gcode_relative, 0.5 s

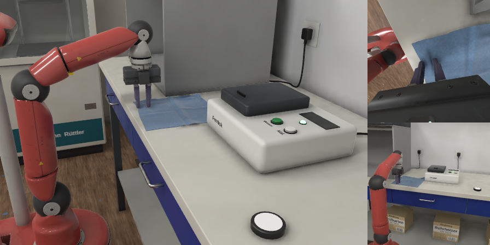R 378 19 913, 0 0 -100, 100 -6 0, 22. Camera 134 -1031 1315, 31 86 -40, 94 -34 0

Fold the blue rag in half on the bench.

G91 G1 X5.2 Y0.6 Z0.0 A-0.1 B0.1 C0.0 S16.4
